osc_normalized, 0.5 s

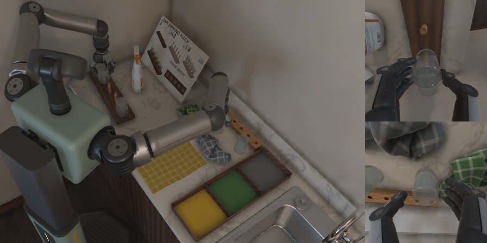R 699 -305 993, 19 -2 -98, 12 99 1, 80, tips 0 -50 145, 23 47 147, 0 48 147, -23 48 147. L 569 341 1038, 9 15 -98, -84 54 1, 53, tips 0 35 144, 23 -28 147, 0 -35 146, -23 -26 146. Base. Camera -400 -730 2320, 56 32 -76, 57 -82 8

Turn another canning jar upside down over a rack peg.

[0.005, 0.002, -0.065, 0.000, 0.000, 0.000, -0.27, 0.000, 0.000, 0.000, 0.000, 0.000, 0.000, 0.000, 0.000, 0.000, 0.000, 0.000, 0.000, 0.000, 0.001, -0.136, 0.000, 0.000, 0.000, 0.40, 0.000, 0.000, 0.000, 0.000, 0.000, 0.000, 0.000, 0.000, 0.000, 0.000, 0.000, 0.000, 0.000, 0.000, 0.000]
